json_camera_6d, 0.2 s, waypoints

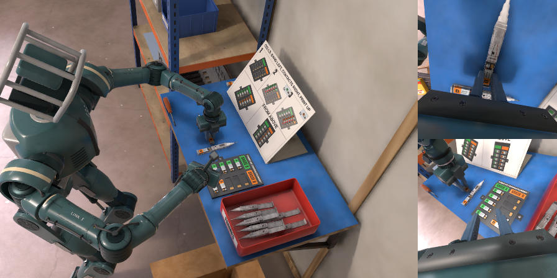R 11 107 1500, 29 -12 95, 90 37 -23, 36. L 5 -10 1735, -5 62 78, 93 -25 26, 16. Base. Camera 1378, 6 -62 -79
{"right": {"position": [0.011, 0.107, 1.500], "rotation": [0.327, -0.920, -0.215, 0.899, 0.373, -0.230], "gripper": 0.036}, "left": {"position": [0.005, -0.010, 1.735], "rotation": [-0.360, -0.745, 0.562, 0.931, -0.253, 0.261], "gripper": 0.016}, "base": [0.000, 0.000, 0.000]}

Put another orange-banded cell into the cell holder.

{"right": {"position": [0.011, 0.107, 1.500], "rotation": [0.327, -0.920, -0.215, 0.899, 0.373, -0.230], "gripper": 0.036}, "left": {"position": [0.006, -0.011, 1.735], "rotation": [-0.361, -0.745, 0.561, 0.931, -0.253, 0.262], "gripper": 0.000}, "base": [0.000, 0.000, 0.000]}
